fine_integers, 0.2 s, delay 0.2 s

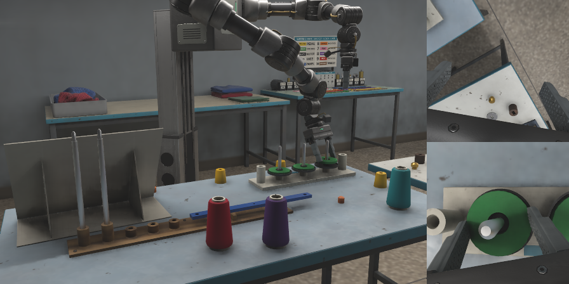R 525 -24 74, 38 -25 -89, -56 -83 0, 71. L 573 263 328, 0 0 -100, 0 100 0, 110. Camera 649 -1589 485, -34 91 -22, 94 35 -2
52512,-2450,7377,28000,-8570,6752,7110,57293,26313,32774,5,-31407,0,11000

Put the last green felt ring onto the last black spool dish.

52422,-2359,7018,28002,-8570,6752,6762,57289,26286,32779,29,-31407,-4,11000
